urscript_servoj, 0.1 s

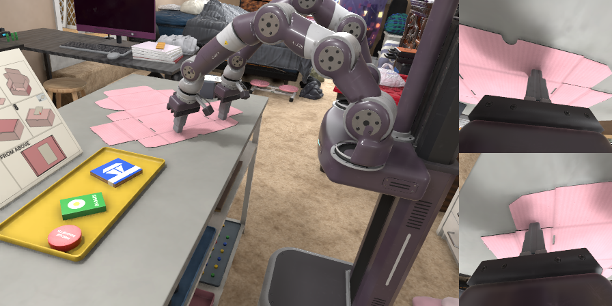R joints -10 29 22 93 -12 29 48, 498 -130 817, 15 -7 -99, 46 89 0, 0. L joints -13 42 19 70 9 31 -23, 598 46 819, 28 -15 -95, 48 87 1, 0. Torso joints 600. Base. Camera 200 980 1283, 20 -86 -47, -96 -27 10
servoj([-0.1825, 0.5046, 0.3829, 1.6223, -0.2100, 0.5012, 0.8385]) # right
rq_move(255) # right
servoj([-0.2293, 0.7403, 0.3299, 1.2301, 0.1531, 0.5383, -0.3968]) # left
rq_move(255) # left
set_torso([0.600])
set_base([0.000, 0.000, 0.0000])

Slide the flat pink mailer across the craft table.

servoj([-0.1620, 0.4902, 0.3957, 1.6521, -0.1982, 0.4805, 0.7839]) # right
servoj([-0.2478, 0.7386, 0.3294, 1.2403, 0.1280, 0.5587, -0.3393]) # left
set_base([0.000, 0.000, -0.0003])
